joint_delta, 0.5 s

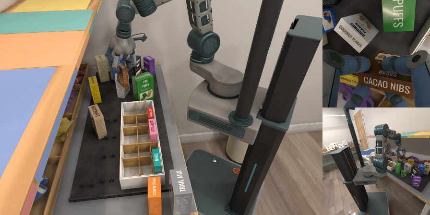R joints 23 -80 7 109 24 54 -70, 491 190 217, 27 -3 -96, -26 96 -10, 34, tips 0 -26 156, 25 0 157, 0 27 157, -27 0 157. Torso joints 591. Base. Camera -158 868 704, 42 -66 -62, -85 -53 -1

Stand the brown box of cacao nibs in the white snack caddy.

R457287507554608608847485t500511495i480500491m500480491r519500491 B500500500
